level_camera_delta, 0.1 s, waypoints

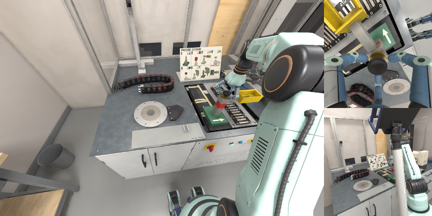R 384 426 492, 0 100 0, -82 0 -58, 51, tips 0 -33 134, 29 16 135, -29 17 134. Base. Camera 1497, 0 74 67, 100 0 0

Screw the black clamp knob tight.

R500500501500476500501t500498501i501500500m500500500 B500500500
